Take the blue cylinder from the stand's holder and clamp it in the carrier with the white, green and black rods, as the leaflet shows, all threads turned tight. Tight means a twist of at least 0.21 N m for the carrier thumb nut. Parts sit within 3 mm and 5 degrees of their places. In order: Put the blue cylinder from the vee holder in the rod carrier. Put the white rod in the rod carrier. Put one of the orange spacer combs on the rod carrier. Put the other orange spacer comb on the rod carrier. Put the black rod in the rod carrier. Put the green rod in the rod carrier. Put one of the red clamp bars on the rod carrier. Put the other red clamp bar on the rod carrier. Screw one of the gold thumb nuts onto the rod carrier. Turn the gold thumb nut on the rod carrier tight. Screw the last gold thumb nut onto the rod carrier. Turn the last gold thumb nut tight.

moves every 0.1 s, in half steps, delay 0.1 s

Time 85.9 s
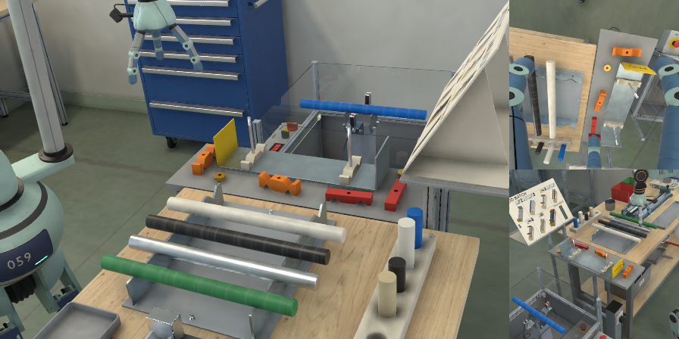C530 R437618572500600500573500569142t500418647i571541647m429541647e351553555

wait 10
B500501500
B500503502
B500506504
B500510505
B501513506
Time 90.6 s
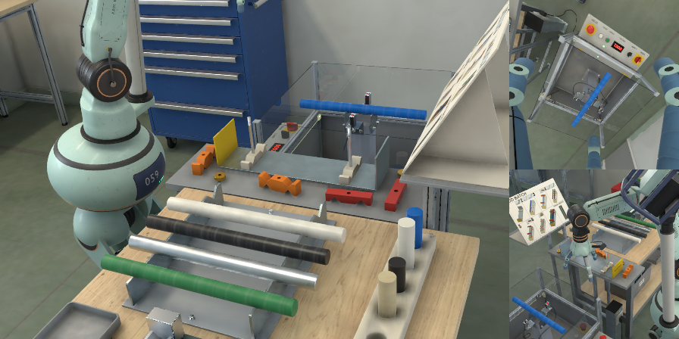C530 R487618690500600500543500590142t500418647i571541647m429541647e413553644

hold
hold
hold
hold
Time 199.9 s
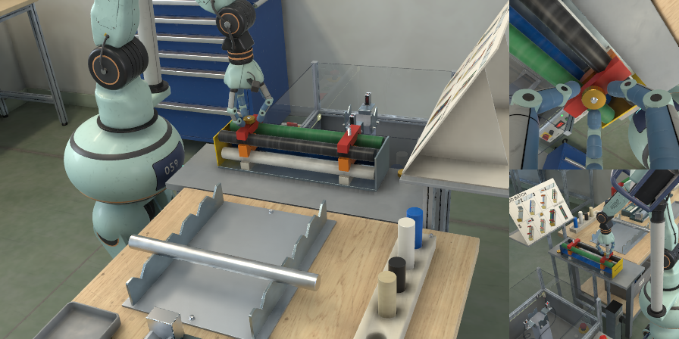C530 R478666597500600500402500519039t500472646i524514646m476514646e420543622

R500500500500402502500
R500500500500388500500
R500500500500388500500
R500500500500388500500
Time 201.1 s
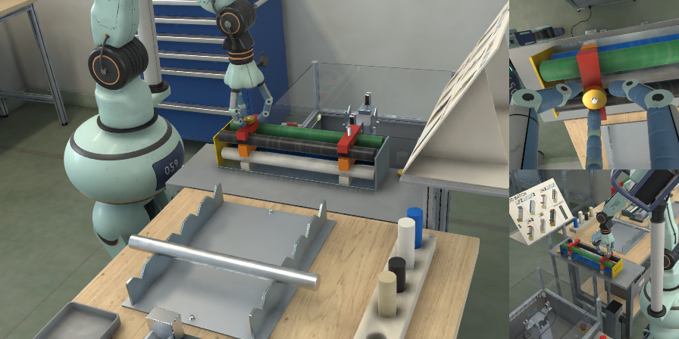C530 R478666598499600500560500420040t500472646i525514646m476514646e420543622

R500500500500388502500
R502500500500386500500
R500500500500388500500
R500500500500388500500
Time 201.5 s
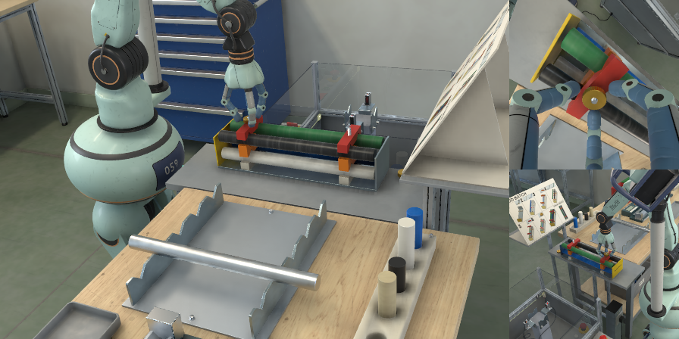C530 R478666597499600500598501480040t500472646i525514646m476514646e420543622

R500500500502388500500
R500500500500388502500
R500500500500386500500
R500500500500388500500
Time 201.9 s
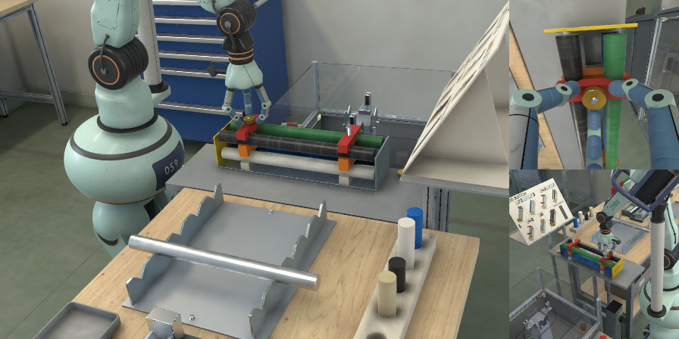C530 R478666597499600500580501560040t500472646i525514646m476514646e420543622

R500500500500390500500
R500500500500388500500
R500500500500390500500
R500500500500388500500
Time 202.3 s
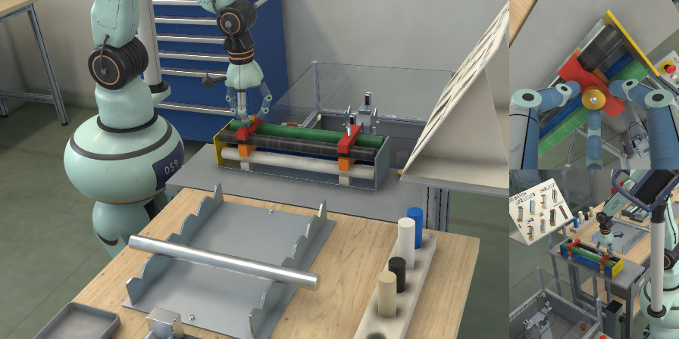C530 R478666597499600500509500600040t500472646i525514646m476514646e420543622

R500500500500388500500t500510500i491495500m509495500
R500500500500388500500t500503499i496498499m504498499
R500500500500410500500t500502500i498499500m502499500
R500500500500452500500t500499500i496498500m504497500
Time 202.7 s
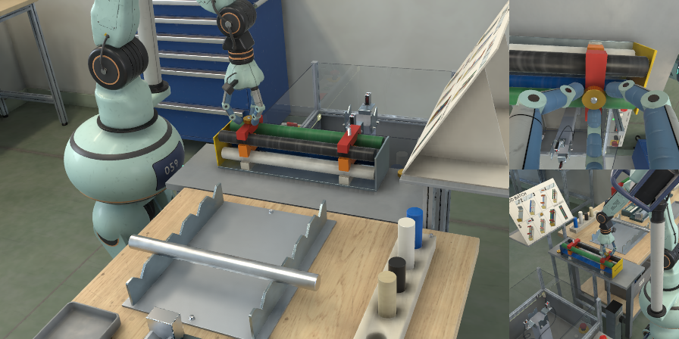C530 R478666597499600500432500573030t500478646i520512646m481512647e420543622

Rt500499501i497498501m503498501
Rm504498500
Rt500503499i497498498m504498498
Rt500509496i490494494m511494494
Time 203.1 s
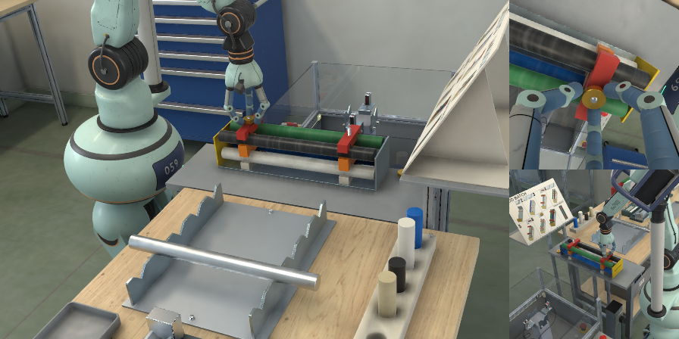C530 R478666598499600500418499557028t500476647i518511647m482510647e420543622

R500500500500518500500t500514494i483490490m517490490
R500500500500560500500t500514494i482490490m519489489
R500500500500596500500t500513495m518489490
R500498500500610500500
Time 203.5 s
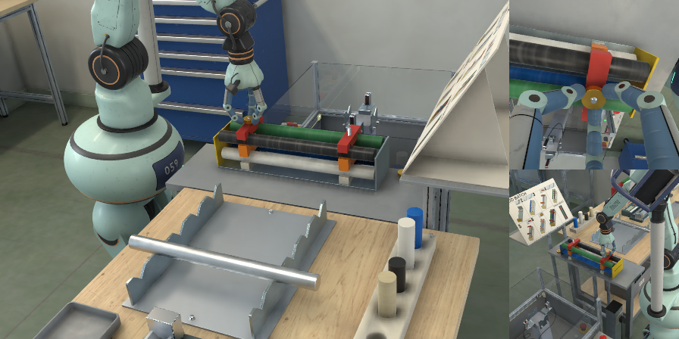C530 R478666598499600500439500579024t500479645i517509646m484510646e420543622

R500498500500612500500
R500500498500612500500
R500500498500610500500
R500498500500612500500
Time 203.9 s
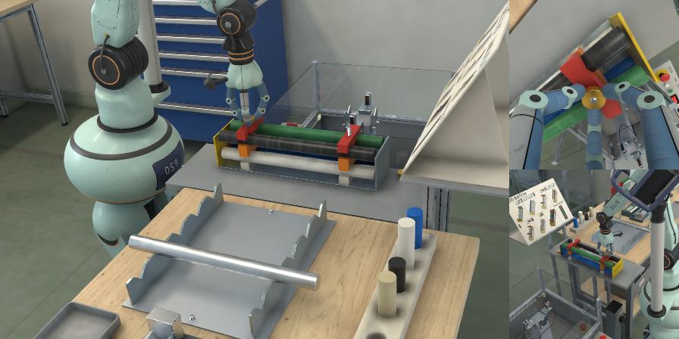C530 R478666597499600500517500599024t500480646i517510646m484510646e421543622

R500498500500614500500
R498500500500612500500
R498500500500612500500
R498498500500612500500
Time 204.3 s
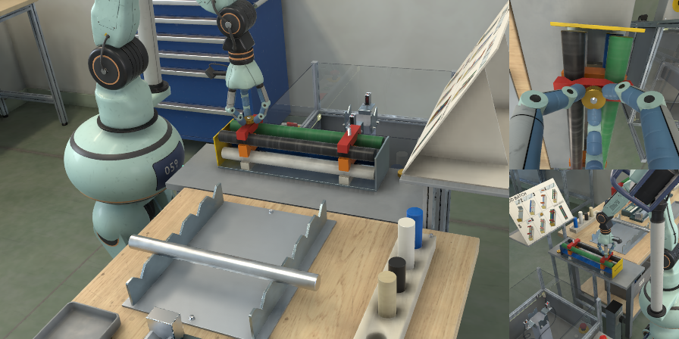C530 R478666597500600500585500553024t500480646i517510646m484510646e420543622

R498500500500612500500
R498500500500612500500
R498498500500610500500i482492490
R500500500500612500500
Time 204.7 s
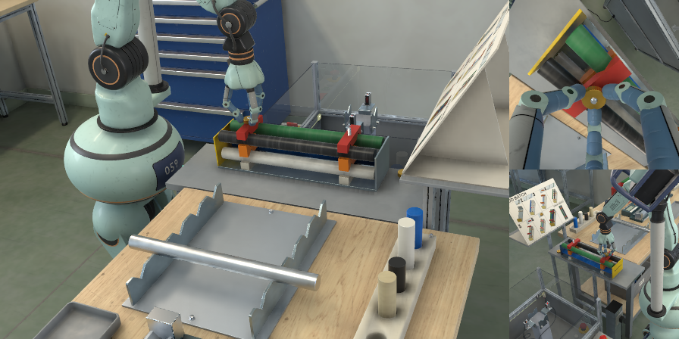C530 R478666597499600500593501463024t500480646i517510646m484510646e421543622

R500500500500612500500
R500498500500614500500
R500500500500612500500
R500500502500612500500
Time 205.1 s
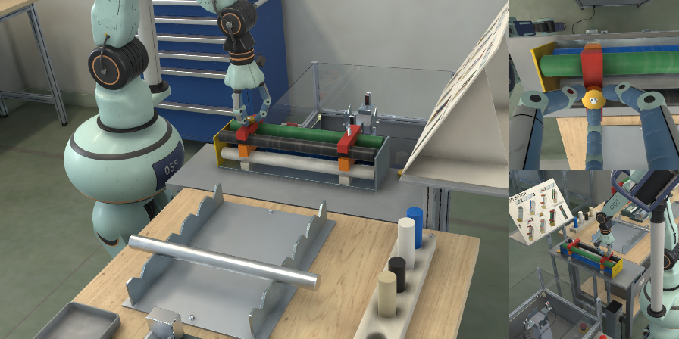C530 R478666597499600500544501410024t500480646i517510645m483510646e421543622

R500498502498612498500
R500500500498610498500
R500500500500610500500
R500500500500614500500
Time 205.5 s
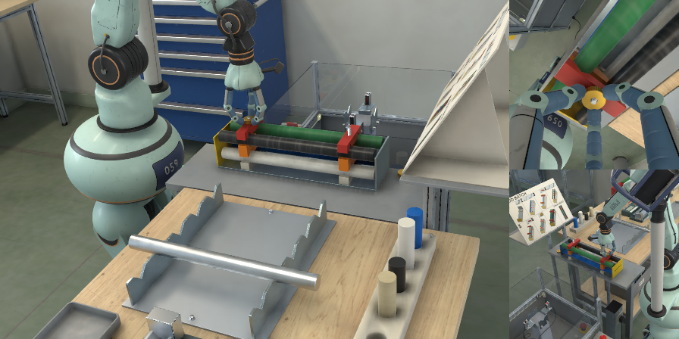C530 R478666597499600500453500412024t500480646i517510645m483510646e421543622

R500500500500612500500
R500498502498612500500
R500500502498610500500t500507497i489495495m512493494
R500500500500612498500t500501499i498499499m502499499
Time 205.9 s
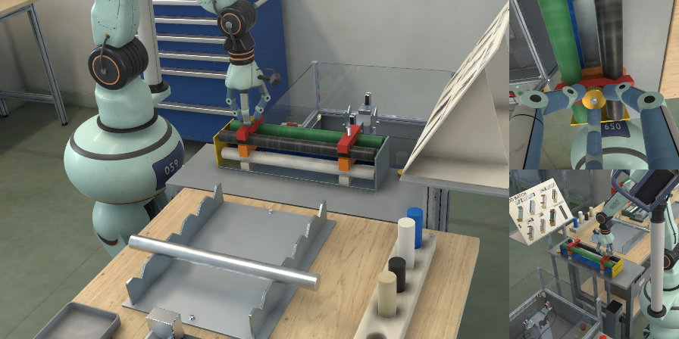C530 R478666597499600500406499466024t500480646i517510646m483510646e421543622

R500500500500594498500t500498500i501501500m498501500
R500500500500554500500t500496500i503502500m497501500
Rt500494500i504503500m494503500
Rt500494500i505503500m494503500
